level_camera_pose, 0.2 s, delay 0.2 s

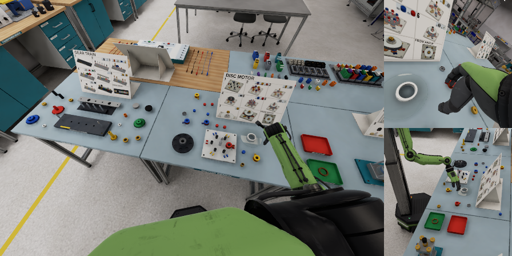R 440 724 400, 2 100 0, 87 -1 50, 56, tips 15 11 125, 24 82 126, 7 82 125, -10 40 66. Base. Head -10 56. Camera 821, 0 83 56, 100 0 0
R610681350502600500587499550056t500500500i500500500m500500500r500500500 B500500500 E500500

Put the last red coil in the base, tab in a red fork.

R628683350502600500596498527056
